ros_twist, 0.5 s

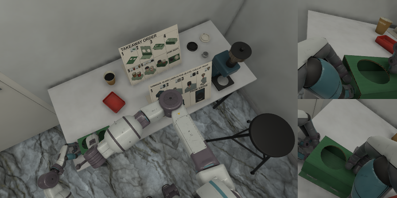R 592 155 868, -14 1 -99, 98 -11 -14, 74, tips 21 11 154, 30 105 155, 6 106 155. L 654 251 800, -9 -75 -66, -99 11 1, 0, tips 23 -44 153, 24 -73 155, 9 -54 93. Base. Camera 335 -29 2030, 29 -19 -94, -52 -85 1

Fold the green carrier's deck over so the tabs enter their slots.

right_twist: {linear: {x: -0.008, y: 0.001, z: -0.010}, angular: {x: -0.02, y: -0.09, z: 0.00}}
right_gripper: {position: 0.073}
right_thumb: {thumb_x: 0.000, thumb_y: 0.000, thumb_z: 0.000}
right_index: {index_x: 0.000, index_y: 0.000, index_z: 0.000}
right_middle: {middle_x: 0.000, middle_y: 0.000, middle_z: 0.000}
left_twist: {linear: {x: 0.000, y: 0.000, z: 0.000}, angular: {x: 0.00, y: 0.00, z: 0.00}}
left_gripper: {position: 0.006}
left_thumb: {thumb_x: 0.002, thumb_y: 0.002, thumb_z: 0.002}
left_index: {index_x: 0.000, index_y: 0.000, index_z: 0.000}
left_middle: {middle_x: 0.000, middle_y: 0.000, middle_z: 0.000}
cmd_vel: {linear: {x: 0.000, y: 0.000}, angular: {z: 0.000}}
